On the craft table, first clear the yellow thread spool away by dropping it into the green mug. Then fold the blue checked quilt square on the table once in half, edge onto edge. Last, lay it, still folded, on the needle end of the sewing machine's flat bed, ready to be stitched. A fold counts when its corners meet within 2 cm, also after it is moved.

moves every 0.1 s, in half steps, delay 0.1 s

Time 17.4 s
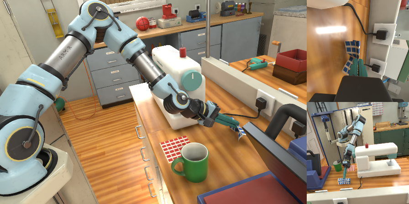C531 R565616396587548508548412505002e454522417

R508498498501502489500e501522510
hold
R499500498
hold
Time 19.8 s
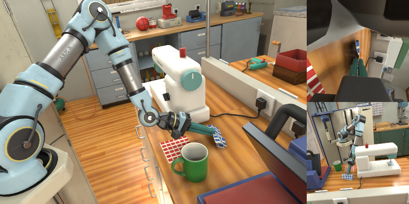C531 R542623396591542501542409500002e452515415

R491502498499500502500e504492493
R481506499500500508500e510482483
R475510499500496515500e519468470
R471516500500492521500e521462463
R477518500499490527500
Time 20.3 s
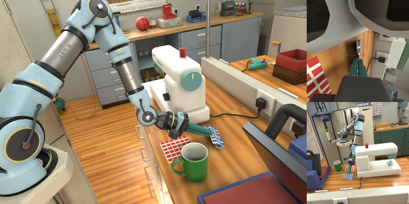C531 R538625395587549503549413502002e455509409

R485516500498490530500
R491510498499492525500
R496506499499496519511
hold
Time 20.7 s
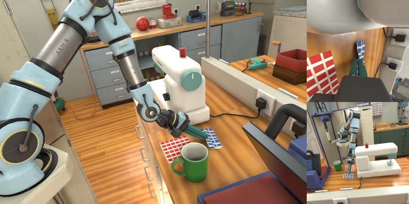C531 R536628395575566507565425506005e459502401

hold
hold
hold
hold
R487502499499498504500
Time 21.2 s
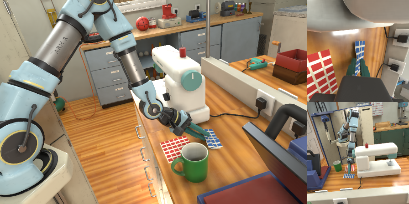C531 R536627395575566507566425506011e459501400

R481496499498498509504
R479488498498496515500
R483482499497494519504
R492486500495492526500
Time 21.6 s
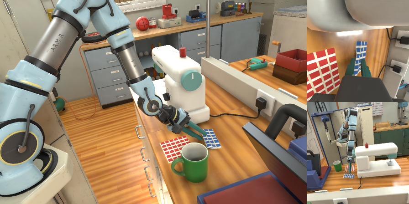C531 R532625395566575508574434510017e457495395

R501492502495490533504
R504494499495490535500
R504492499495490535500
R504492501493492535500
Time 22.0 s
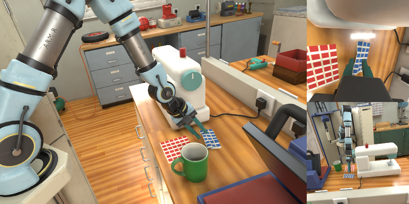C531 R533624395544589509587455519021e463488381

R504494499494492537500
R504494499494494537500
R506494498491496536500
R506496500491498536500
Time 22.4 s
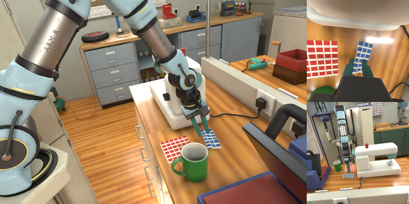C531 R534623396518598504595482524021e471488370

R506494498493498533500
R504496499495498526500
R502496499495498518500
hold
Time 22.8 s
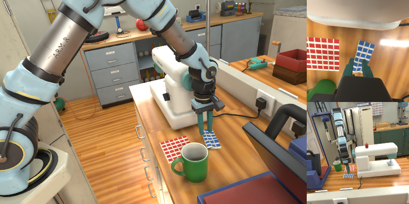C531 R535622395500600500597500526021e478493368

R498498499501500502500
R498500499
hold
hold
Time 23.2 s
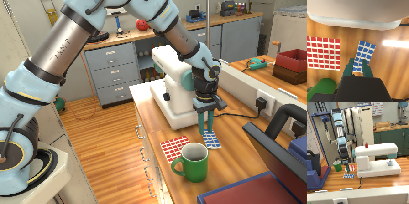C531 R535622395500600500597500526021e479494367

hold
R498504501500508500500
R498510501500514500500
R496520499500520500500
R494526500500526500500e502514522
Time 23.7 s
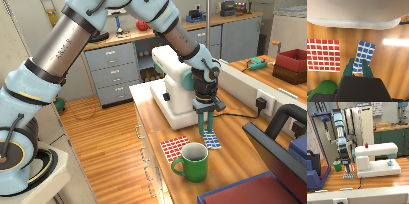C531 R535625395500600500599500516021e479495369

R496526501500520500500
R496522501500512500500
R499516498
R499512498
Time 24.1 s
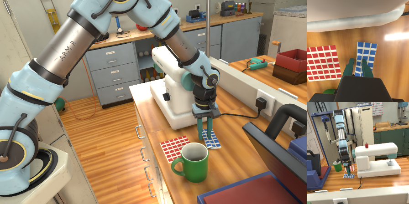C531 R534629396500600500600500506021e480498372

hold
R498504499500500500497
hold
hold
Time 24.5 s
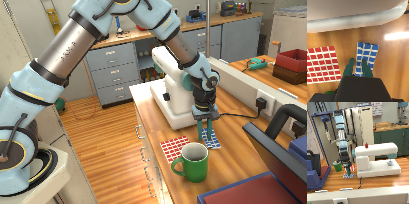C531 R534630396501600501600499506018e480498372

R498504499499500502496
hold
R496504499
hold
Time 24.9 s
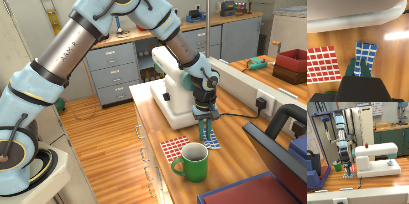C531 R534630395500600500600500505014e480498372

R496504499500500500495
hold
hold
hold
R496504499501498502497
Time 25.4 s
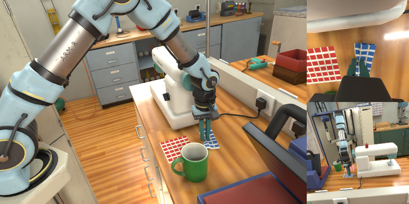C531 R534630395501600500600499505009e480498372

hold
R498504499499500502505
hold
R498504499500500500495
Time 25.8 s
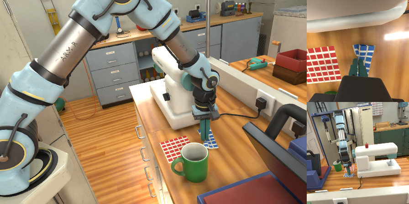C531 R534630395500600500600500505005e480498372

hold
hold
hold
hold
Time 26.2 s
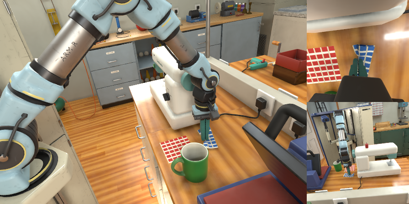C531 R534630395501600500600499505002e480498372

hold
R496494499501496502500
R493484498501490502500
R491464496500486500500
R486448496500482500500
R475436492500480500500
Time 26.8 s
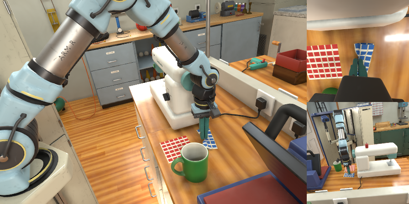C531 R532623395500600500599500515002e477493369

R462428490500482500500
R444426487500488500500
R432428486498492501500
R423434491
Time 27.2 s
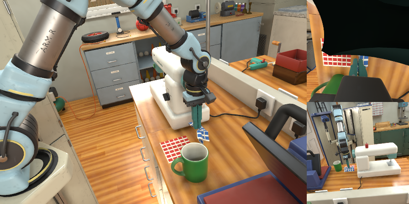C531 R521608392501600500597499525002e464480363

R421440499500500500500
R419452515501500496500
R419464531502500493500
R425478552504500491500
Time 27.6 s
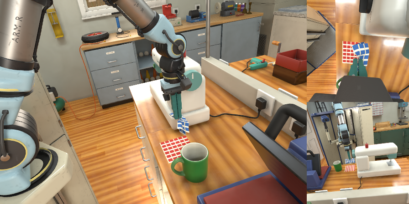C531 R505598394503600501597497526002e447470359

R432486569503500487500
R442494581504500484500
R453496590505500482500
R465498597507500479500
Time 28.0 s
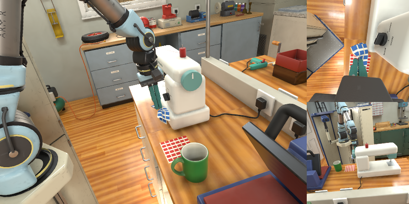C531 R492595410514599503596486525002e437468364

R472500601506500477500
R475500605506500477500
R478500606506500477500e475518559
R480500605508500477500e484520554
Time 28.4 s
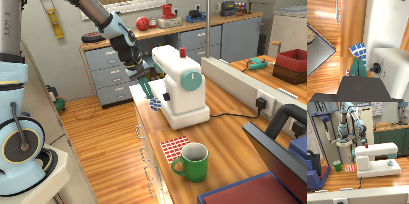C531 R485595436532595508591467524002e431472377

R480500605508500477500e489526555
R482500605508500475500e491532557
R490502605508500475500e498536559
R496502605506500477500e507542562
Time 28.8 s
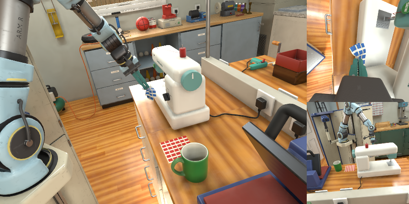C531 R481596456546588512585452523002e430479390

R504504603507500479500e517548560
R508504593507498481500e521550552
R510504578506498484500e523546543
R507500556505500488500e521534531
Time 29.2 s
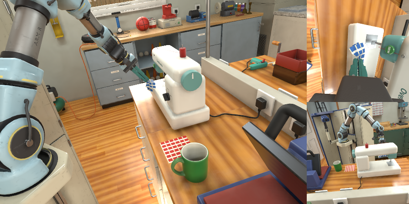C531 R482597480559579516576439521002e434489402

R505500534502500493500e520524519
R502498516e513512509
hold
R501498498502500499500
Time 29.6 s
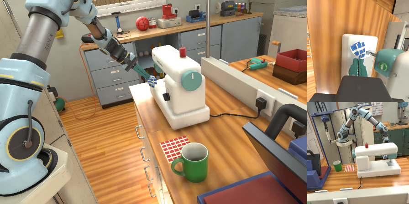C531 R482597485562577516574436520002e437492404

hold
hold
hold
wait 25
R511498503e516506500
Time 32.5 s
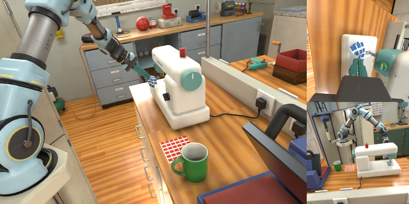C531 R483597485562577517574436520002e437492404

R525498508e533512499
R536506509e532518503
R538514510
R529526506
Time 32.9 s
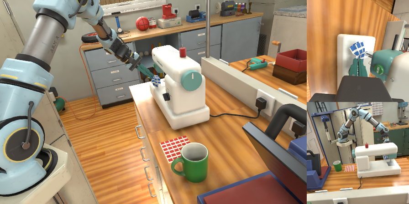C531 R490599487562577516574436519002e443496405

R513536503
R504536501
R500532500
R498524499
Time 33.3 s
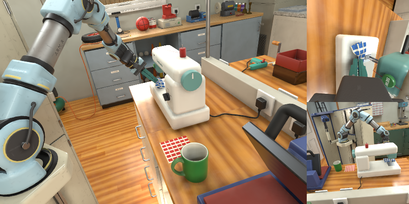C531 R491607488562577517574436520002e444500408

R497514497
R499506498
hold
hold
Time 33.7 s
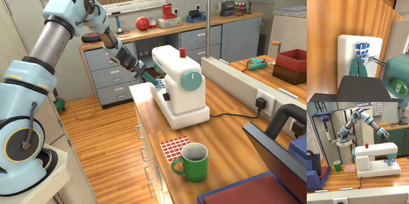C531 R491609488562577517574436520002e444501409

hold
R499498498
R499498498500500500511
hold
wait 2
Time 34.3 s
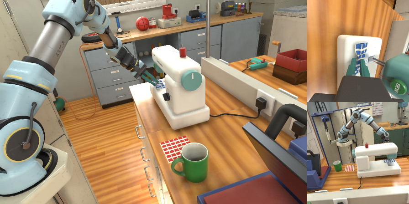C531 R491609488562577517574436519012e444501409

R497500497
R493496496
R486490496
R477478494
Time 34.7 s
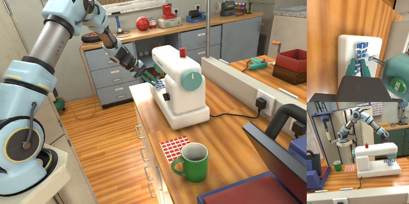C531 R489607487562577517574436520013e443500409

R466468489500500500508e495478483
R450460485e490470478
R441454483500500500520e485466477
R435450483e487468475
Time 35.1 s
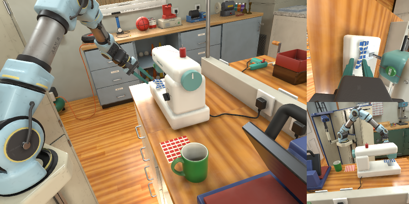C531 R478598484562577517574436520033e440494404

R439456482500500500511e495474474
R453468486e495482483
R468478490e493488490
R484490494
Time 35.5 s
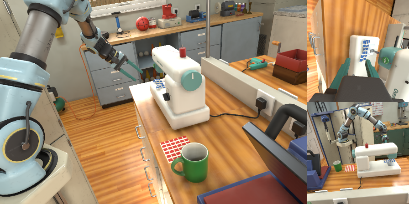C531 R469592481562577517574436520040e439489400

hold
hold
R500498508502506499500
R499498517506512500500
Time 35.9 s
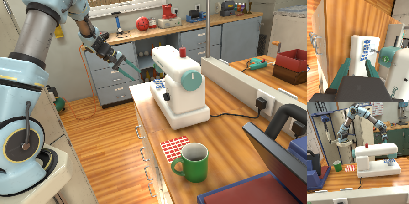C531 R468592483563576516575435517040e438490400

R498498530513520503500e506522521
R498498538518526503500e514532527
R498500544519530503500e507536533
R496498545521530500500e506540536
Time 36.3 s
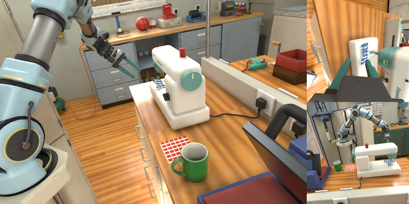C531 R468592492564576513577436493040e440496406

R496498545521530500500e508544535
R498498544519530503500e502546535
R498498544519530503500e503550534
R496498545521530502500e502550535
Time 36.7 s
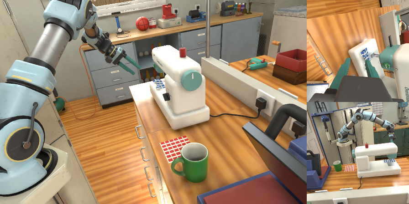C531 R467592500565575510574440469040e441506414

R498500544521530502500e497550534
R497498547521530502500e494556537
R497498547519530501500e494566537
R497498542517528501500e489564534
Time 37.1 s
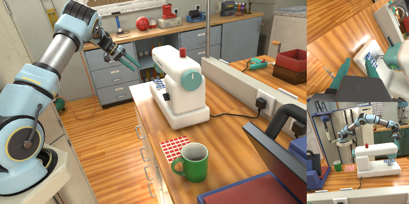C531 R466592512565575505563449442040e440519422

R499500532515522502500e486548525
R499498519511514501500
R498498509506506498500
hold
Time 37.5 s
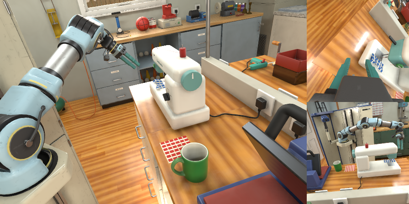C531 R466592516565576503557453433040e437526426

hold
hold
hold
hold
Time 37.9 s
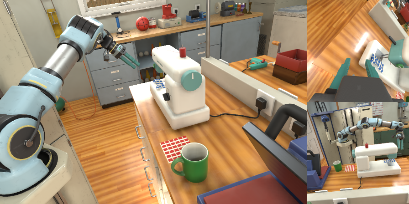C531 R466592516566575504557453433040e437526426

hold
hold
hold
hold
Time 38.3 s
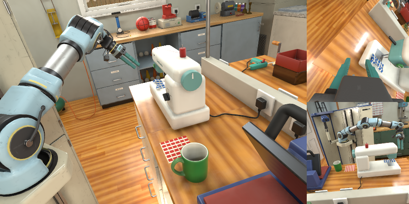C531 R466592516566575504557453433040e437526426

done
